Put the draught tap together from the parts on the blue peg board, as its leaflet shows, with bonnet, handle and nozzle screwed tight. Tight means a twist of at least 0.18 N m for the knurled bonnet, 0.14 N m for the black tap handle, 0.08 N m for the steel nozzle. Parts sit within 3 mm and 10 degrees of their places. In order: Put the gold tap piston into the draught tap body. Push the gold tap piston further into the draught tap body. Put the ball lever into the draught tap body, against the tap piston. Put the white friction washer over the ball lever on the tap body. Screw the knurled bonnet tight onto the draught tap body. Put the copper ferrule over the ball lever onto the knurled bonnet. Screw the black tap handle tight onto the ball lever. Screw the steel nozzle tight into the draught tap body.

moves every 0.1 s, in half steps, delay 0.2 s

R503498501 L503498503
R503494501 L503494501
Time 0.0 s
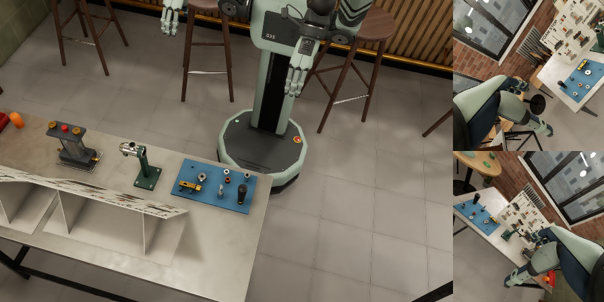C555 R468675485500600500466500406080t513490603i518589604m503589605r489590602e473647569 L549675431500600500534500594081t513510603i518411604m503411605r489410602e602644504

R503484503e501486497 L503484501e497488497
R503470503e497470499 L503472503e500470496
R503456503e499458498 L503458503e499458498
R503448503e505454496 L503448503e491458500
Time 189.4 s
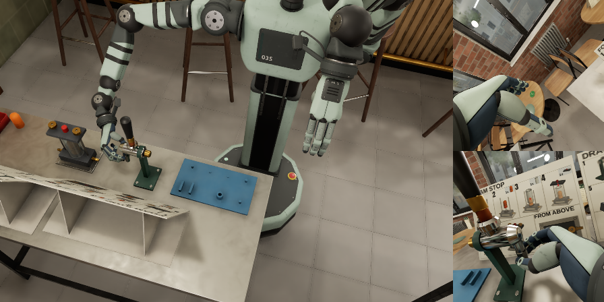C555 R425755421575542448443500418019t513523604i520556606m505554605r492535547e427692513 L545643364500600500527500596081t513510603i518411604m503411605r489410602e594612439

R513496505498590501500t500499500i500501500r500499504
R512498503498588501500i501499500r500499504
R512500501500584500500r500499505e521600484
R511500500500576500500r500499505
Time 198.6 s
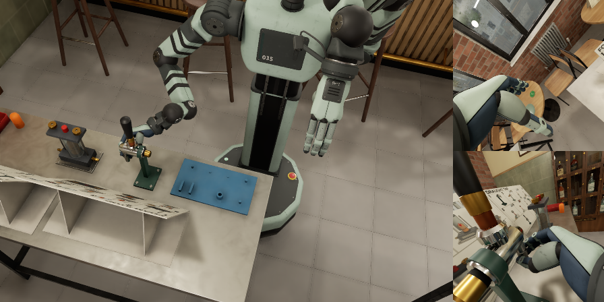C555 R426755421474542413404499528013t513526604i520553606m505550605r492536547e450732515 L546643363500600500527500596081t513510603i518411604m503411605r489410602e594612439

R498496501500478500500
R501496502500484500500e470450500
R501496502500488500500
R502496499500488500500
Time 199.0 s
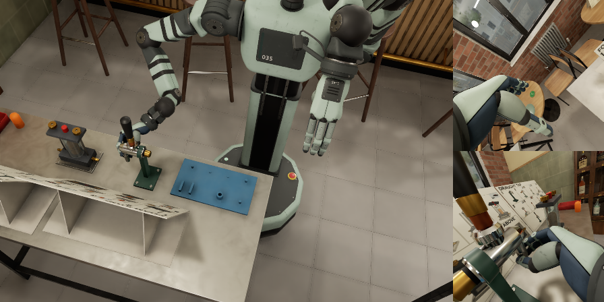C555 R426755421491541409400499509012t513525604i521552605m504549604r492536547e437715519 L546643364500600500527500596081t513510603i518411604m503411605r489410602e594612439

R501496502500488500500
R500496500498482501500e480454494
R500496500498472501500t504528488i496485494m500490496
R500496500500466500500t503524490i497487495m501492497
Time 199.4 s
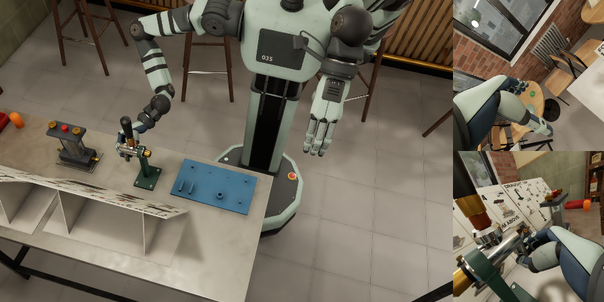C555 R426755421500541409400499500012t513526604i521552605m504549604r492536547e433707519 L546643364500600500527500596081t513510603i518411604m503411605r489410602e594612439

R497498499500464500500
R497498499501464502500t503522491i498487495m500492496
R499496498501464502500t503524490i497486495
R499496498500462500500t503527488i497485494m499490495
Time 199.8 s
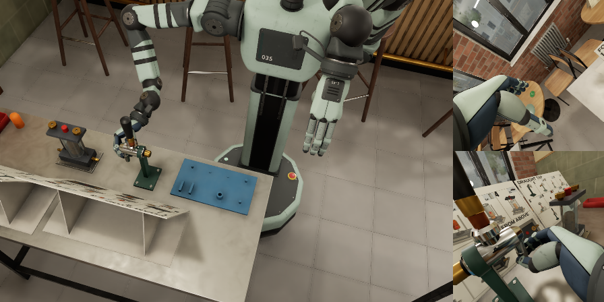C555 R426755421521541411403499477013t513526604i520552606m505549605r492536547e429694518 L546643364500600500527500596081t513510603i518411604m503411605r489410602e594612439

R499496498500462500500m500491496
R499496498500464500500t502525489
R501496497500464500500t502524490i498486495m500493497
R501496497500462500500t502525490m500492497
